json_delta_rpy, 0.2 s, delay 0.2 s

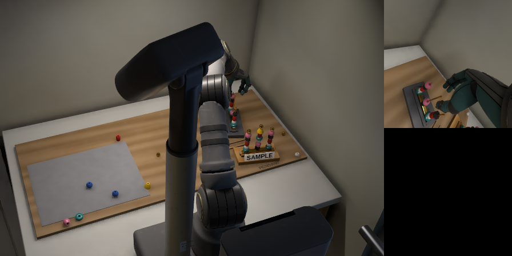R 544 -286 155, -1 4 -100, 12 -99 -4, 30, tips 13 18 105, 20 61 105, 6 61 105. Base. Camera -589 386 1160, 68 -31 -67, -38 -92 5

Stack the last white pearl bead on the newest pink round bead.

{"arm": {"position": {"x": -40.0, "y": -24.7, "z": 1.3}, "rotation": {"roll": -0.3, "pitch": -0.1, "yaw": 7.1}, "grip": 0.45}}
